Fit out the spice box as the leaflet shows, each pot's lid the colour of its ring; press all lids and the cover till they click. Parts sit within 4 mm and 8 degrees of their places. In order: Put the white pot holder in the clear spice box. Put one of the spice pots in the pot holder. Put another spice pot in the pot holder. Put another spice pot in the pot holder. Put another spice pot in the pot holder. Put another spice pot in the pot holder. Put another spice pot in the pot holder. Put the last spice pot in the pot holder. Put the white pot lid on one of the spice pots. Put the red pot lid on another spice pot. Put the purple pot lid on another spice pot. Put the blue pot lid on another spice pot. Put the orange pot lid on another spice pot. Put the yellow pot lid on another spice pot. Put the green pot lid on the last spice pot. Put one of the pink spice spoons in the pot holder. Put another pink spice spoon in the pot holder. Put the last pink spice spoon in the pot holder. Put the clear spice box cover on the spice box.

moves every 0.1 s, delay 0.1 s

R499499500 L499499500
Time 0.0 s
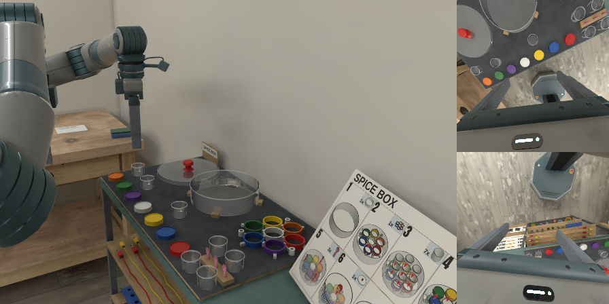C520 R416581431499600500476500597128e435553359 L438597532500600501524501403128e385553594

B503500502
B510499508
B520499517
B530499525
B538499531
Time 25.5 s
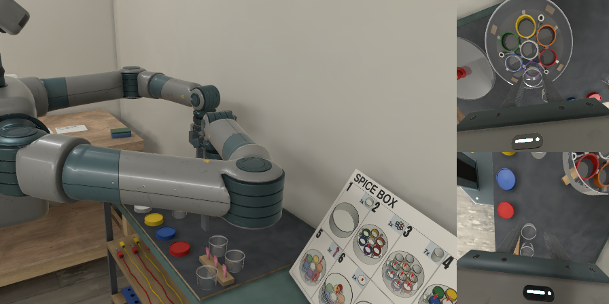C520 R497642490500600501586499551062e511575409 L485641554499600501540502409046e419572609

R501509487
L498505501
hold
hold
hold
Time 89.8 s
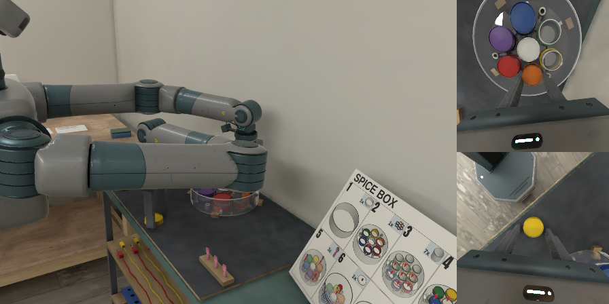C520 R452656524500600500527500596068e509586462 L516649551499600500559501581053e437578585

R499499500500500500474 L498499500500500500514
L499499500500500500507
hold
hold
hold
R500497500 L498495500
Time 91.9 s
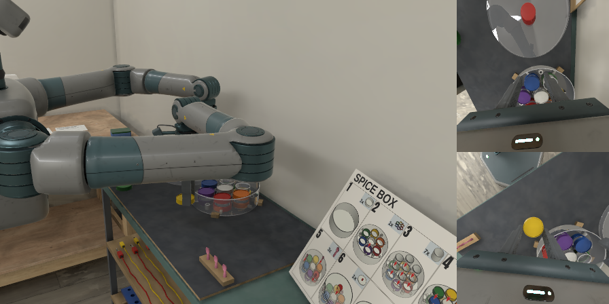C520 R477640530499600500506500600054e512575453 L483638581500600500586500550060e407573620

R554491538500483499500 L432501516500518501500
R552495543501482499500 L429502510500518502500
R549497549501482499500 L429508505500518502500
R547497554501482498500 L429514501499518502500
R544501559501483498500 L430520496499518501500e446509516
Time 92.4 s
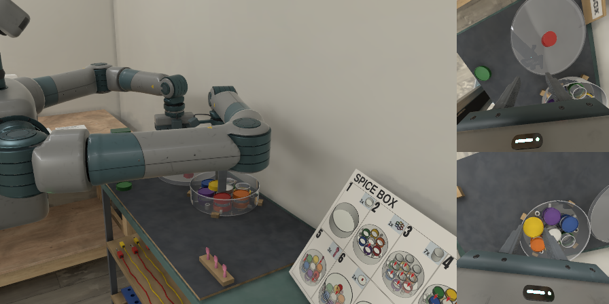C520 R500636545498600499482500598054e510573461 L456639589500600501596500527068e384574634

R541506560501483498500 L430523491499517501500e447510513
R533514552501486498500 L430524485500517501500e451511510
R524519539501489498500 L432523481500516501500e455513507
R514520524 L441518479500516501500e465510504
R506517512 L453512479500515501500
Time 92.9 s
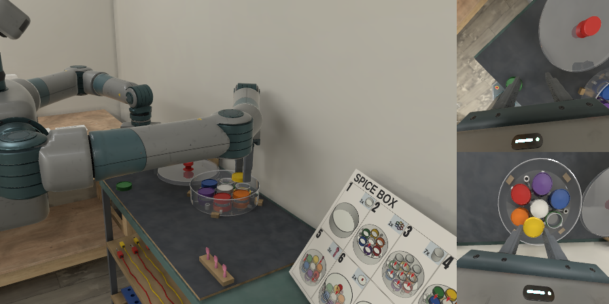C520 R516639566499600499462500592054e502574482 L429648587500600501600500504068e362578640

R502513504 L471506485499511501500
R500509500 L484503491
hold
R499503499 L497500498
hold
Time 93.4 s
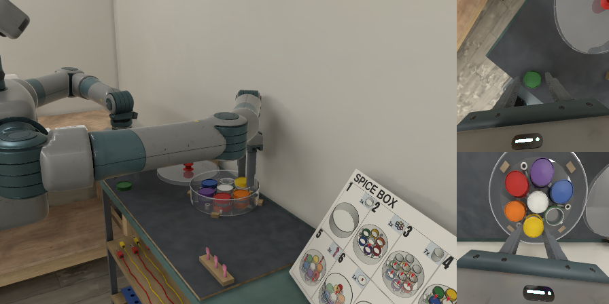C520 R518645569500600500459500591054e500577485 L416651582499600500599501490068e355580641

hold
hold
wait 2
R500499498 L501499498
R500499497 L501499497
hold
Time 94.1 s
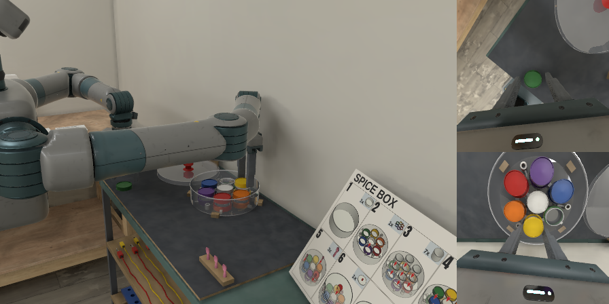C520 R518645569500600500460500591054e500577485 L416651582499600500599501490068e355580641

hold
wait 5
R499503499
R498507500
R498507500
hold
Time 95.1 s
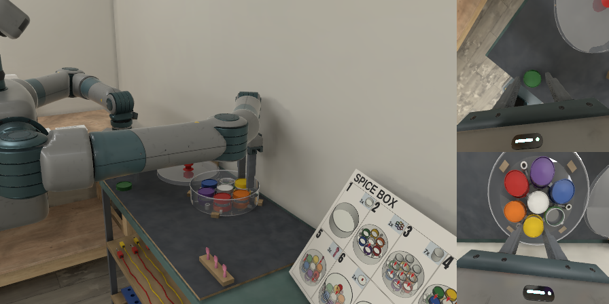C520 R518646569500600500460500591054e500578485 L416651582499600500599501490068e355580641

hold
hold
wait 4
R500502498
R500505498
R500507498
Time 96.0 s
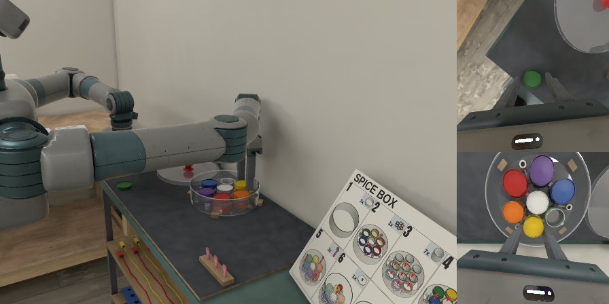C520 R518647569500600500460500591054e500579485 L416651582499600500599501490068e355580641

R499507499 L500500499
L498507499
L497515499
R500502499 L497515499
R500499499 L499511499
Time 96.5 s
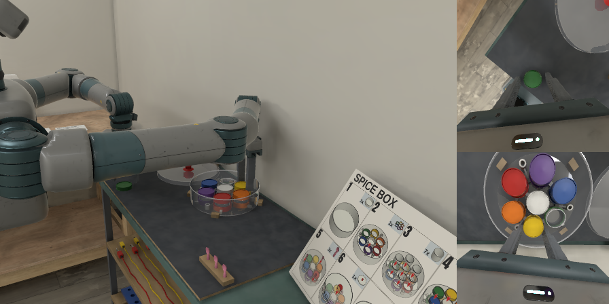C520 R518648569500600500460500591054e500579486 L416653582499600500599501490068e355581641

R500498498
hold
hold
R499499498500500500514 L499499499501500500474
R499499499500499500506
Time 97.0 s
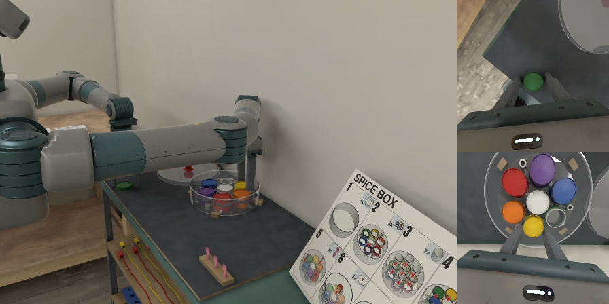C520 R518648569500600500460500591054e500579485 L416656582499600500599501490068e355583641

hold
hold
hold
hold
hold
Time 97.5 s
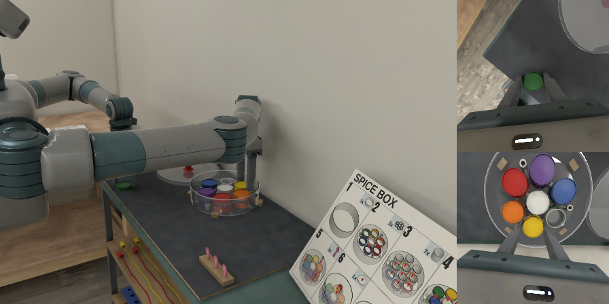C520 R518648569500600500459500591060e500579486 L415656582499600501599501490055e355583641

hold
R499497498 L500497498
R498487499 L502488499
R498477498500501500500 L506476499
R498472496500503500500 L519461500
R498475490500507500500 L532453499
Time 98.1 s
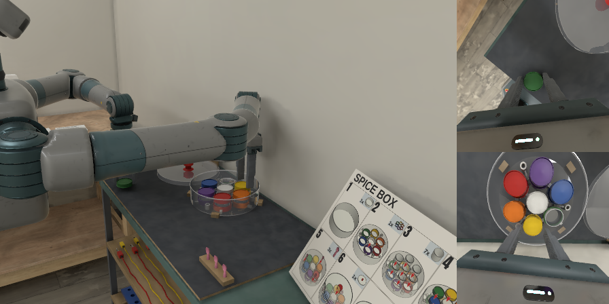C520 R517644569500600500459500591060e500578485 L417652582499600501599501490055e355581641

R497482474500513500500 L548455499e543473494
R496490455500519501500 L558465498
R495495439500522501500e528497441 L565479497
R494497430501524501500 L569491497
R492499425500525500500 L571497498
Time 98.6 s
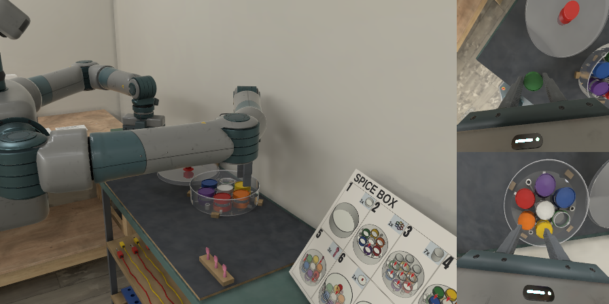C520 R516639556500600500479500598060e506574473 L437638581498600500599502490053e371572638

R491500422500525501500 L572500500
R492500422499525501500 L572501500
R493500422499525501460 L571502500
R493501423499525501460 L571502499
R491502423499525501473 L571502500
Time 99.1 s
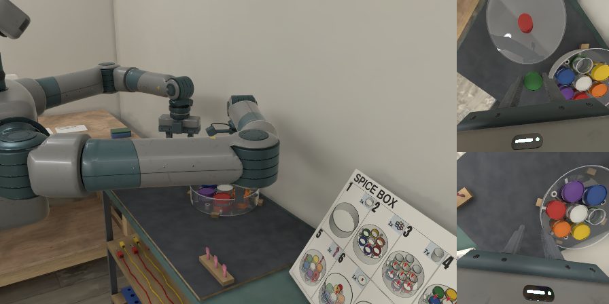C520 R512639526501600501514499599030e513574443 L466638580498600500599502490053e394573629

R491502423500525501500 L571500500
R490501424500525501500 L571499501
R490499424499526501500 L566501501
R490498423499526501500e487498427 L558505500
R491498424499525501500 L541512500e531504471
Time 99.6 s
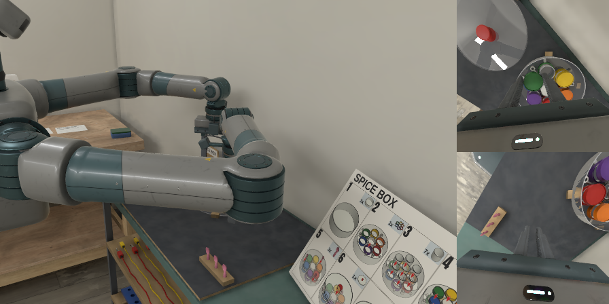C520 R508640496501600501547499588018e512575413 L494638579497600500599503490053e415573614

R492498426499525501500 L524518501
R493499427499525501500 L511516502
R494500429499525501500 L503512503
R494505438500524501500
R495510452500522500500 L499503501
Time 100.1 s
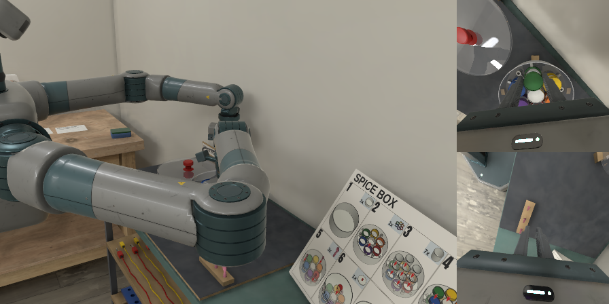C520 R504640466500600501574499567018e502575384 L503644579499600501599501490053e422575606

R497510470499516500500
R498507486
R499503496
hold
R499500500500500500500
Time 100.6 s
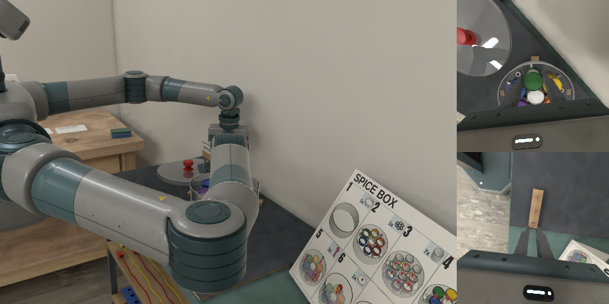C520 R503643456500600500585500553018e495577372 L503645579499600501599501490053e422575606

hold
R498499500
hold
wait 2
R498498502 L497500502
hold
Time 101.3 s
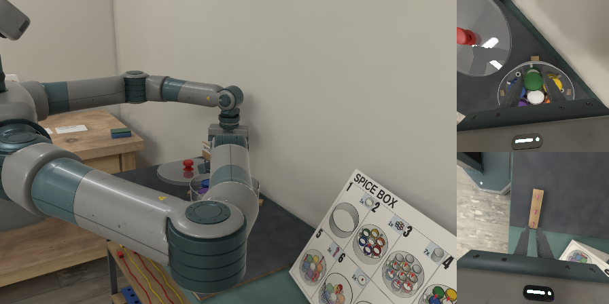C520 R503643456500600500585500553018e494577372 L503644579499600501599501490053e422575606

R498498502
L498499501
hold
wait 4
L499505499
L500510498
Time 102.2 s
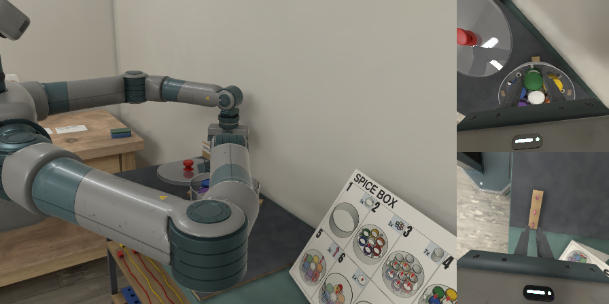C520 R503643457500600500585500553018e495577372 L503645579499600501599501490053e422576607

L500511498
hold
hold
L498499500
hold
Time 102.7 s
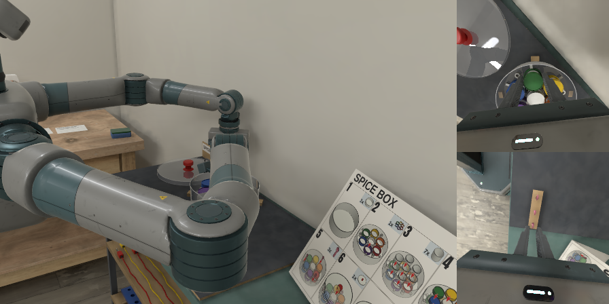C520 R503643457500600500585500553018e495577372 L503648579499600501599501490053e422577606

hold
hold
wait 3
R499508501 L499500501
R499515501 L499502502
R499516501 L499505502
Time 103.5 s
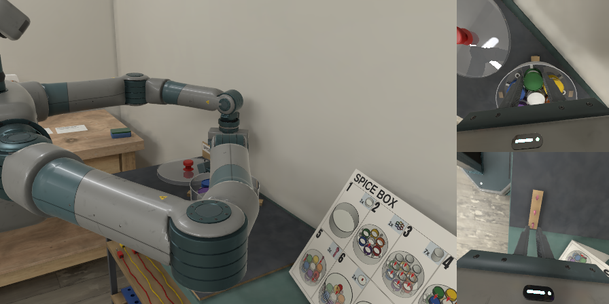C520 R503643457500600500585500553018e495577372 L503648579499600501599501490053e422577606

R499511501 L499508502
hold
hold
hold
R500500501500500500482
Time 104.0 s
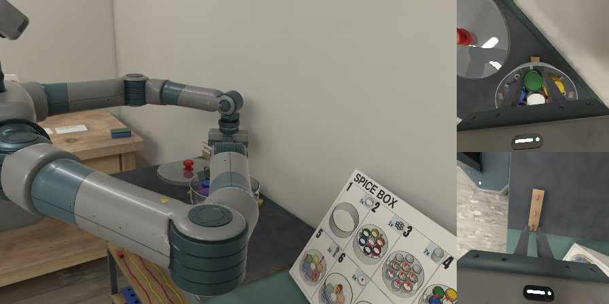C520 R503648457500600500585500553018e495578373 L503649579499600501599501490053e422578606

hold
L498506501
R499499500
R499497500
R499488499e500493499 L498503501
R499475499 L498500501500500500514
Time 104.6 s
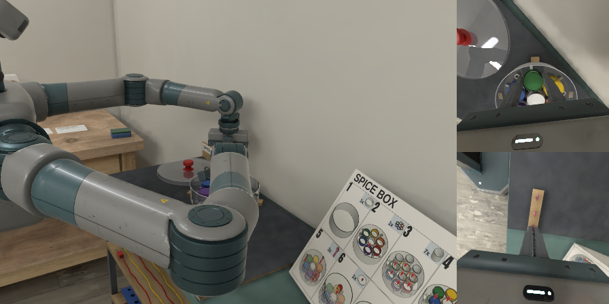C520 R503648457500600501585500553004e495578373 L503649579499600501599501490053e422578606

R498458500 L498499501500500500507
R496447504500501500500
R493448521500504500500
R491458540500506500500 L498496500
R490473559499509500500e531484563 L499488500
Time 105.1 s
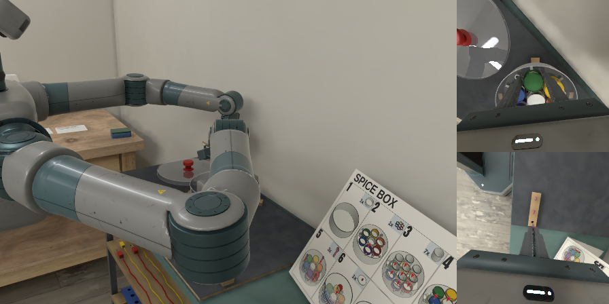C520 R503633458500600501585499552004e496573374 L503649579499600501599501490060e422578606

R490486569499510500500e531485574 L498477502
R489493574500511500500 L492465506
R488496574501511500500 L483460513
R488497575501511499500 L470469525500501500500
R488497575501511499500 L460481537
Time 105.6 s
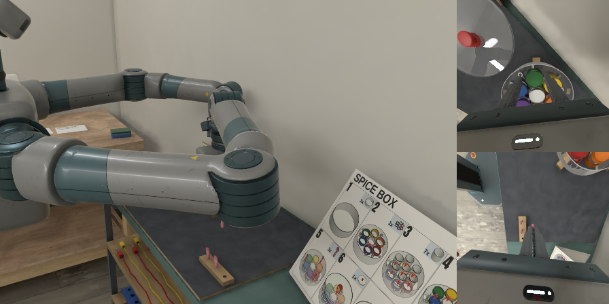C520 R500626484499600500592501540004e508567401 L502640581499600501599501490060e420573608

R489498576500511499500 L452493544
R490499576501512500500 L448497548500501500494
R490500574501512500500e499496575 L446498549500502500500
R491499572501512500500 L445497550
R491498572501511499500 L446497551
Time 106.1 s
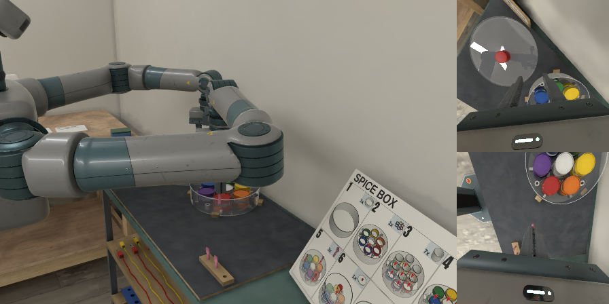C520 R498626515499600500597501525004e513566432 L485635599500600501599501488054e403571623

R490498574501511499500 L448499550500501501500
R490498576501511499500 L456505542
R490499576501511499500 L466510532
R490499575501511499500 L479509518
R490500574501511499500
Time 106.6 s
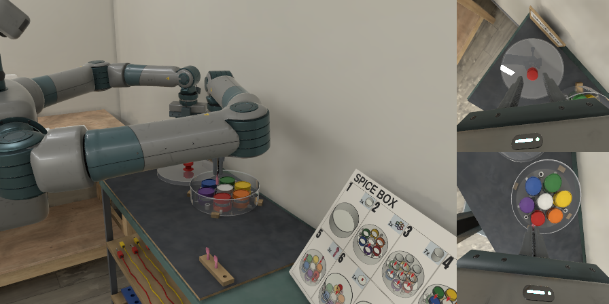C520 R495626545499600499600501509004e509564462 L466636618499600501599501486054e382572634

R490501572502511499500 L496501502500500500500
R491505569502511499500
R493519558502510499500
R494534545501507499500
R497540526501504499500 L500499498
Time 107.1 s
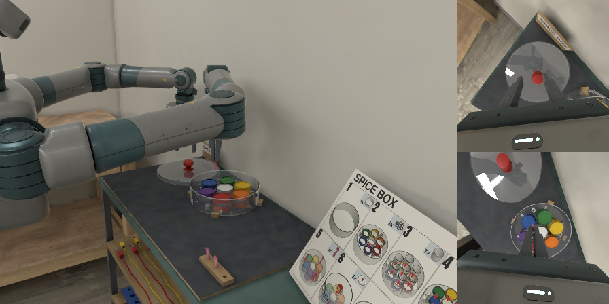C520 R492627574500600500600500494004e497565490 L464638621499600501599501486054e380573635

R500537512
R501525503
R501515499
hold
R499503498
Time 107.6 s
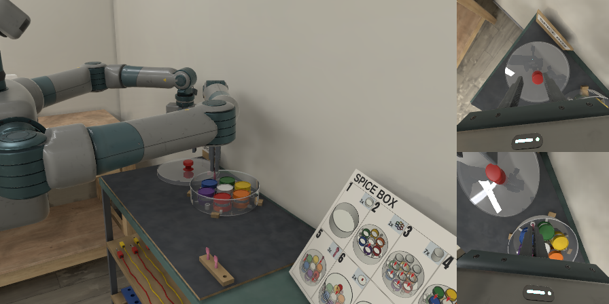C520 R492640581500600500600500490004e493572496 L464638620499600501599501486054e380573635

hold
hold
hold
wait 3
R500499497 L501498497
R501499496
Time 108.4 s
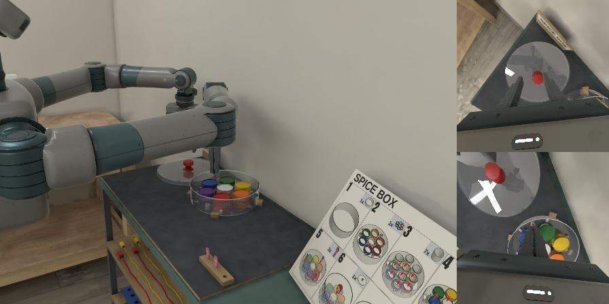C520 R492641581500600500600500490004e493573496 L464638621499600501599501486054e380573635

hold
hold
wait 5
R498498499
hold
hold
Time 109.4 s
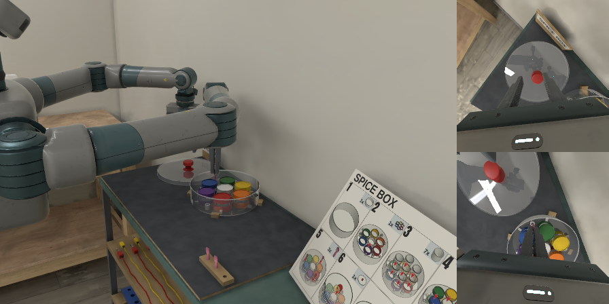C520 R492641581500600500600500490004e493573495 L464638620499600501599501486054e380573635

hold
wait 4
R499504498
R499509498
R499509498
hold
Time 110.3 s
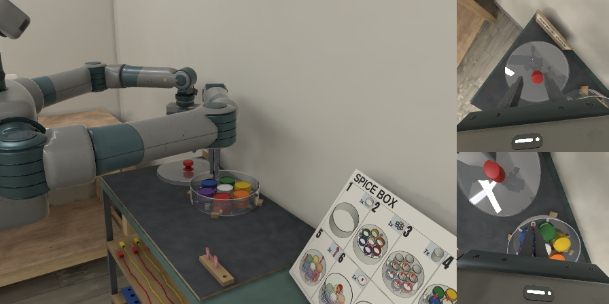C520 R492643581500600500600500490004e493574495 L464638620499600501599501486054e380573635

hold
hold
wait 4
R499502498
R499505498500500500514
R499505498500500500505
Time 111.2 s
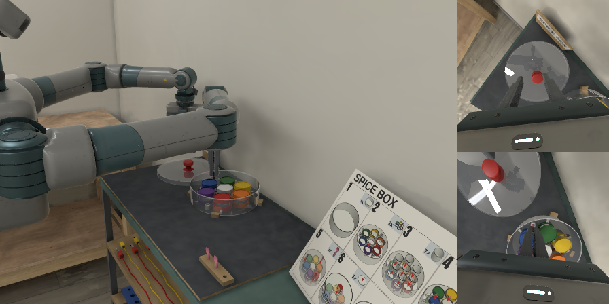C520 R492644581500600500600500490004e493575495 L464638620499600501599501486054e380573635

hold
hold
hold
R500496499
R500493498
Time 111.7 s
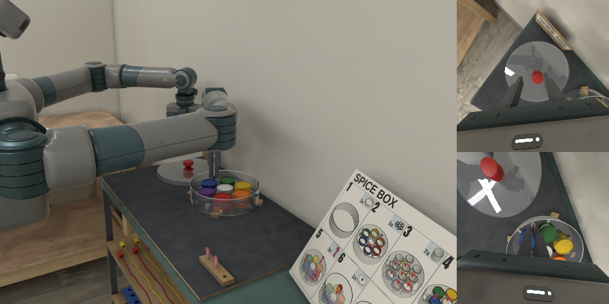C520 R492645581500600500600500490007e493575495 L464638620499600501599501486054e380573635

R500487489500499500500
R500482477500496500500
R501478458501493500500
R502477443501490500500
R502482431500488501500
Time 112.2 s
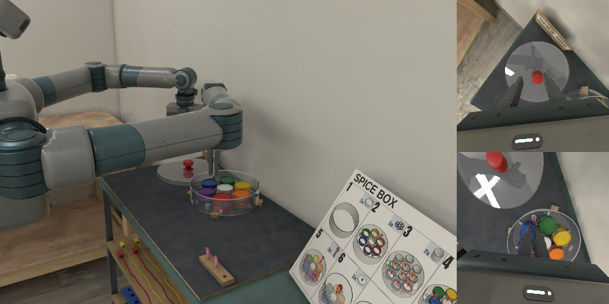C520 R492640573501600501600499495007e497573490 L464638620499600500599501486054e380573635

R502488426499487501500
R502494424499487501500
R503497423499487501500e525499433
R503498422499486501500e521499433
R503498422499486501511e517497432
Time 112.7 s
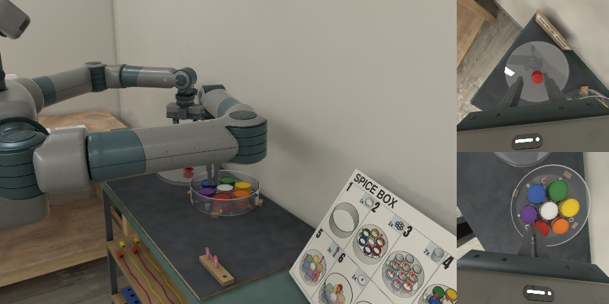C520 R492636544501600501599499512007e509570464 L464638620499600500599501486054e380573635

R503499422499486500500e513499432
R503500423499487500500
R501502423499487500500
R500503423499487501500
R500505423499486501500
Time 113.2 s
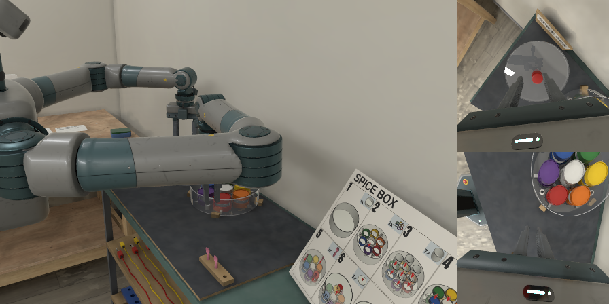C520 R492636514501600502595499531018e513569434 L464638620499600501599501486054e380573635

R501507423499486501500
R501511424499486501500
R501513427499487500500
R500512438499489500500e484505439
R500510453499492500500e486503454
